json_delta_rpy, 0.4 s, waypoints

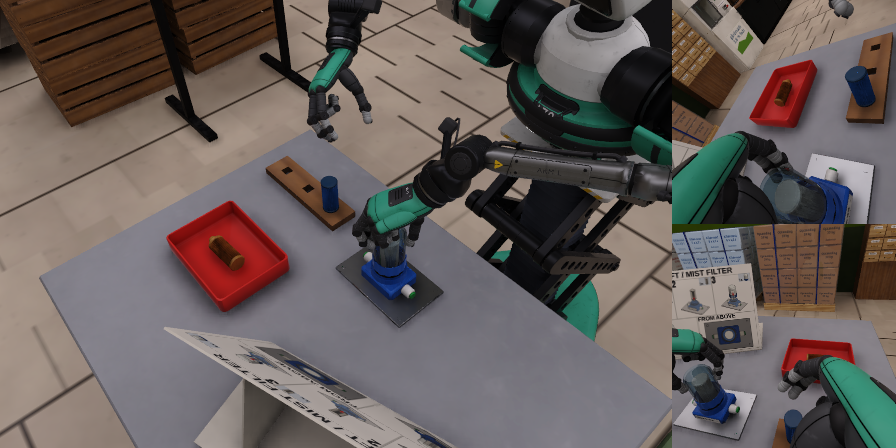R 451 -186 194, 0 64 -77, 100 0 0, 65, tips 15 7 124, 24 86 125, 6 87 125, -9 40 66, -21 39 60. L 521 20 117, 0 0 -100, -78 63 0, 48, tips 15 -13 124, 24 -76 125, 6 -76 125, -11 -43 56, -23 -42 51. Base. Camera 904 468 809, -36 -57 -74, -82 57 -5

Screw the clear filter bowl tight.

{"right": {"position": {"x": 0.0, "y": -0.1, "z": 0.0}, "grip": 0.68, "thumb": {"thumb_x": 0.1, "thumb_y": -0.5, "thumb_z": -0.1}, "index": {"index_x": 0.0, "index_y": 0.2, "index_z": 0.0}, "middle": {"middle_x": 0.1, "middle_y": 0.3, "middle_z": 0.0}, "ring": {"ring_x": -0.1, "ring_y": 0.4, "ring_z": -0.7}, "little": {"little_x": 0.2, "little_y": -0.1, "little_z": -0.1}}, "left": {"position": {"x": 0.0, "y": -0.7, "z": 0.6}, "rotation": {"roll": 0.2, "pitch": 0.1, "yaw": -17.5}, "grip": 0.35, "thumb": {"thumb_x": 3.9, "thumb_y": -46.9, "thumb_z": -16.0}, "index": {"index_x": -3.1, "index_y": 22.9, "index_z": -6.0}, "middle": {"middle_x": -1.0, "middle_y": 22.9, "middle_z": -8.0}, "ring": {"ring_x": -0.2, "ring_y": -0.2, "ring_z": -0.1}, "little": {"little_x": 0.4, "little_y": 0.1, "little_z": 0.0}}, "base": {"forward": -0.1, "left": 0.0, "turn_left": 0.0}}
